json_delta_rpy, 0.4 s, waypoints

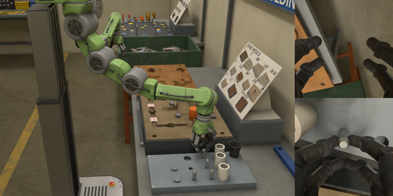R 584 -388 71, 0 0 -100, -94 -35 0, 9, tips 18 -12 145, 18 12 145, -18 5 142, -18 -4 142. L 202 560 195, 0 0 -100, -95 32 0, 63, tips 18 39 147, 18 -39 147, -18 -39 147, -18 39 147. Base. Camera 262 -1553 891, 6 90 -43, 100 -7 0

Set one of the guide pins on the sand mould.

{"right": {"position": {"x": 0.0, "y": 0.0, "z": 25.0}, "rotation": {"roll": -0.4, "pitch": 0.2, "yaw": 0.0}, "grip": 0.00, "thumb": {"thumb_x": 0.1, "thumb_y": 31.4, "thumb_z": -20.5}, "index": {"index_x": 0.0, "index_y": -45.0, "index_z": -34.0}, "middle": {"middle_x": 0.0, "middle_y": -36.8, "middle_z": -28.8}, "ring": {"ring_x": 0.0, "ring_y": 36.1, "ring_z": -28.5}}, "left": {"position": {"x": -0.5, "y": 0.4, "z": 0.0}, "rotation": {"roll": 0.2, "pitch": -0.2, "yaw": -0.1}, "grip": 0.49, "thumb": {"thumb_x": 0.0, "thumb_y": -0.6, "thumb_z": 0.0}, "index": {"index_x": 0.0, "index_y": -0.3, "index_z": 0.0}, "middle": {"middle_x": 0.0, "middle_y": 0.1, "middle_z": 0.1}, "ring": {"ring_x": 0.0, "ring_y": 0.0, "ring_z": 0.1}}, "base": {"forward": 0.0, "left": 0.4, "turn_left": 0.0}}
